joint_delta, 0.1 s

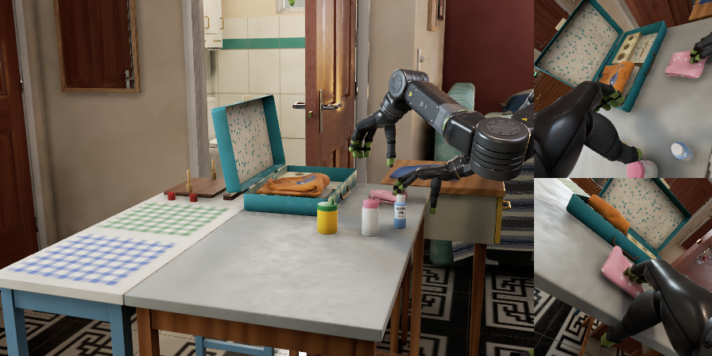R joints 38 31 -77 126 -21 -89 78, 416 -60 6, 41 1 -91, 91 1 41, 96, tips 15 -12 123, 21 106 124, 4 106 125, -13 107 122, -28 104 102. L joints 66 57 -50 115 73 -69 12, 486 192 179, 6 -5 -100, -77 63 -8, 82, tips 14 2 124, 21 -95 125, 4 -95 125, -13 -96 122, -28 -97 106. Torso joints 248. Base. Camera 239 1677 460, 34 -92 -22, -94 -34 -2

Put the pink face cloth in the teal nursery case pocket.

R497501498490493511506500t500500500i500500500m500500500r500500500 L500500500500500500500499t500499500i500500500m500500500r500500500l500500500 B500500500
